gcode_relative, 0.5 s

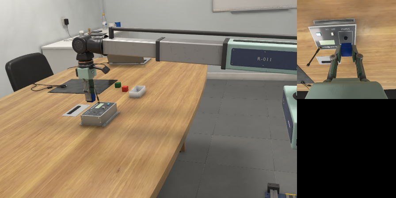R 933 -17 128, 0 0 -100, 1 100 0, 28. Base. Camera 276 1104 551, 31 -89 -34, -95 -31 -7

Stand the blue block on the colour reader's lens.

G91 G1 X-4.4 Y-1.7 Z-38.9 A0.0 B0.0 C0.0 S0.0
